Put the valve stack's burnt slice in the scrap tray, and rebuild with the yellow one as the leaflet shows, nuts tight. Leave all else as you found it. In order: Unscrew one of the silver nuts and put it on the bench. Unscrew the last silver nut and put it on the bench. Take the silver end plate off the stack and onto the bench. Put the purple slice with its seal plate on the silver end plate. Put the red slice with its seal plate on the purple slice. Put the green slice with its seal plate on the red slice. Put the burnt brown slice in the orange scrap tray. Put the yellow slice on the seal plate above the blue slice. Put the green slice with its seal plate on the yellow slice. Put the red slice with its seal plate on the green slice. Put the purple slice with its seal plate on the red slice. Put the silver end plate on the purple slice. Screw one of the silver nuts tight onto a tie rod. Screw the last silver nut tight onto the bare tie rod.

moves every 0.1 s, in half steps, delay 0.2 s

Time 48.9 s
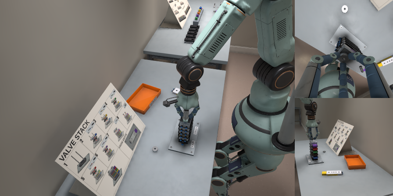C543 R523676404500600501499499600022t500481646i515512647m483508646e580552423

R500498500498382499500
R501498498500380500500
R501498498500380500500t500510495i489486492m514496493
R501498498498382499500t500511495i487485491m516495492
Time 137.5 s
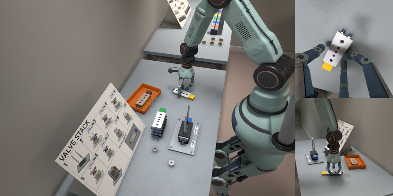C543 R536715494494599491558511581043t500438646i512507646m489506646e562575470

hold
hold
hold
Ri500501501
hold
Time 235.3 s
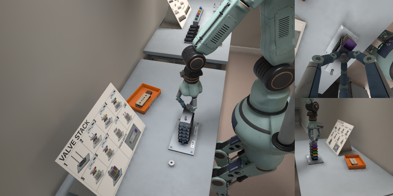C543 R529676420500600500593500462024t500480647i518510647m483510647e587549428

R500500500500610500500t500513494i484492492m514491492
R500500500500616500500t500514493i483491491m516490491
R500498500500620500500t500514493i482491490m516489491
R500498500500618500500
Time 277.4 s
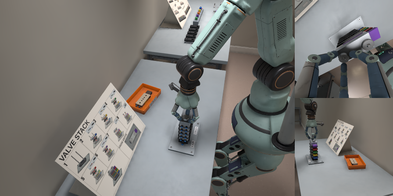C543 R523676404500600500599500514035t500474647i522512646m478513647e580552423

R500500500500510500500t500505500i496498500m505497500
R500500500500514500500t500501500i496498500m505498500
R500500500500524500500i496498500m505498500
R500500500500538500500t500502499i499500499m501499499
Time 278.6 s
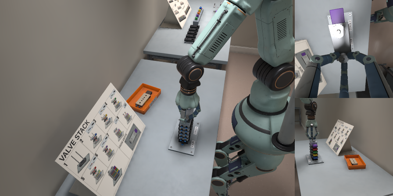C543 R523676404500600500533500406021t500480646i516509646m485510646e581552423

R502500501501618498500
R502500501500618500500
R502498501502616501500
R502500501503618499500
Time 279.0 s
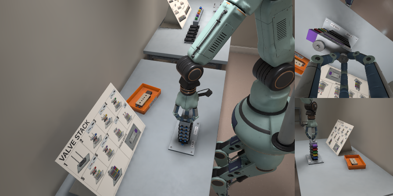C543 R523676404500600500449500414021t500480646i515509646m485510646e580552424

R502500501501618498500m516486490
R504498501500620500500
R504500501500620500500
R504500499500620500500
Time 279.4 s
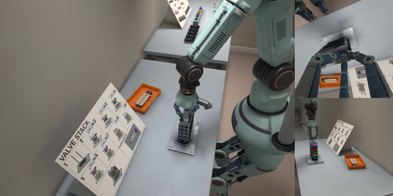C543 R523676404500600500401500484021t500481646i515510646m485510646e580552423

R503498499502618501500
R503500499503618499500m515485490
R503500499501618498500
R503498499500620500500
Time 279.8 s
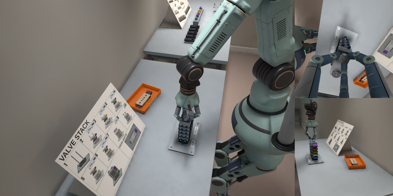C543 R523676404500600500433500574021t500481646i515510646m484510646e580552423

R503500499502620501500
R503500499502620501500
R503498499500618500500
R503500499500618500500
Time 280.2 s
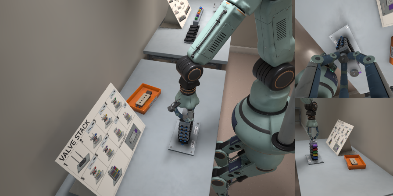C543 R523676404500600500504500600021t500481646i515510646m484510646e580552423

R503500499502618501500m516485489
R501498496502610501500
R501500498500570500500
R501500498500526500500
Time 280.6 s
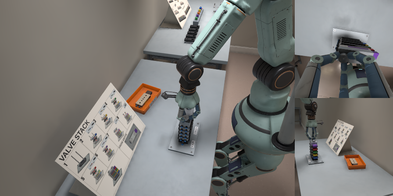C543 R523676404500600500578500562021t500480646i515509646m484509646e580552423

hold
hold
R501498498500488500500t500511495i489493494m512489492
R501498498500470500500t500504499i496498499m504496498
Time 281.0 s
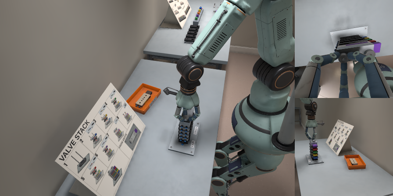C543 R523676404500600500585500553021t500480646i515509646m485509646e580552423

R501500498500434500500t500499500i501500500m499501500
R501500498498400499500t500497500i503501500m497502500
R501500498498382499500t500496500i504502500m496502500
R498500499498382499500m497502500
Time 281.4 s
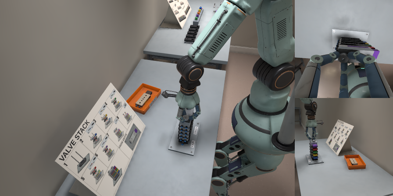C543 R523676404500600500553500585026t500478647i517511646m483510646e580552423

R500500500498380499500t500498500i502500499
R500500500498382499500i501500500m498501500
R500500500497382501500i501500500m498501500
R500500500499382502500i501501501
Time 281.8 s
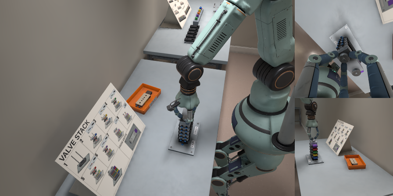C543 R523676404501600500468500595032t500475647i520512646m480512647e580552423

R500500500500380500500
R500500500498380499500i501500500
R500500500498380499500i501500500
R500500500500380500500
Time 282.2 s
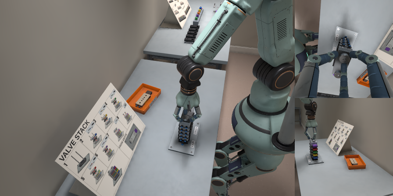C543 R523676404500600500403500524034t500475647i521513647m478513647e580552423

R500500500500382500500
R500500500498382499500
R500500500498382499500
R500500500498380499500
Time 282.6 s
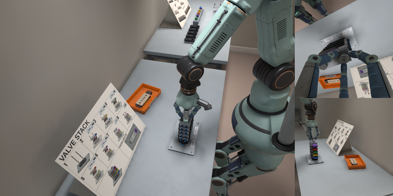C543 R523676404500600500414500450034t500475647i522513647m478513647e580552423

R500500500500380500500
R500500500500382500500
R500500500498382499500
R500500500498382499500
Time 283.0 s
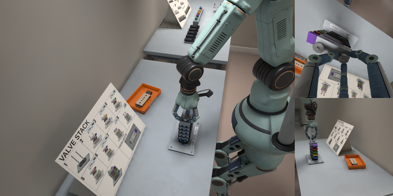C543 R523676404500600500485500401034t500475647i522513647m478513647e580552423

R500500500499382502500
R500500500499380502500
R500500500498382499500
R500500500498380499500
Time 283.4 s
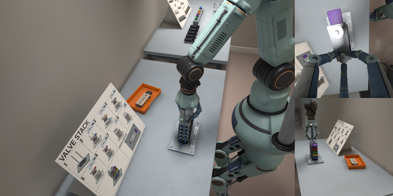C543 R523676404500600500567500426034t500475647i522513647m478513647e581552423

R500500500500382500500
R500500500500390500500
R500500500498430499500
hold
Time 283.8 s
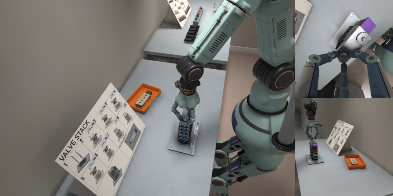C543 R523676404501600500600499510034t500475647i522513647m478513647e580552423

hold
hold
Rt500506500i496498500m504497500
R500500500500504500500
R500500500500510500500t500506500i496497500m504497500
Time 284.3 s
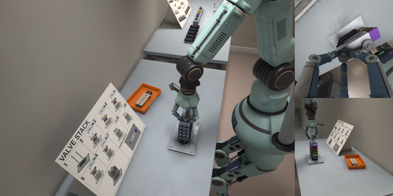C543 R523676404501600500599499514033t500476647i521512647m479512647e580552423

R500500500502514501500t500500499i496497500m505498500
R500500500502524501500t500500499i496497500m505498500
R500500500500538500500t500505498i497498498m503498498
R500500500500562500500t500511497i490496495m509494495
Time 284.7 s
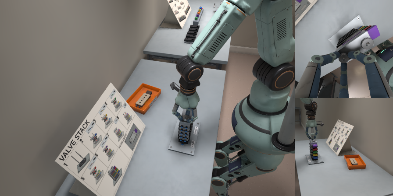C543 R523676404500600500600500498025t500479647i518509647m483510647e580552423

R500500500500584500500t500516494i483493491m515490491
R500500500502602501500t500516493i482492490m517489490
R502500501502612501500i482492490m516489490
R503500499500616500500t500514493
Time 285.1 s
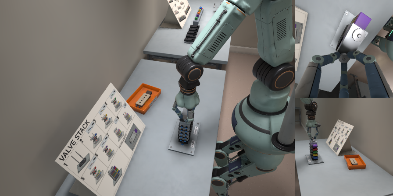C543 R523676404500600500584500446022t500482647i517509646m484510646e580552423

R503500499500618500500
R503500499501620498500
R503500499501618498500
R500500500503616499500
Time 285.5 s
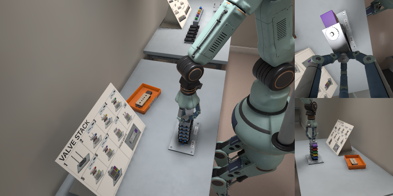C543 R523676404500600500512500401022t500482646i516509646m483509646e580552423

R500500500502618501500
R501500498500616500500
R501498498500620500500
R500500500500620500500
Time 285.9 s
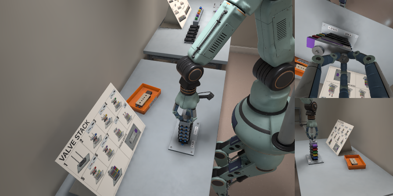C543 R523676404500600500432500427021t500482646i516509646m483509646e580552423

R500500500500618500500
R500498500500618500500
R500500500503618499500
R502500501503618499500
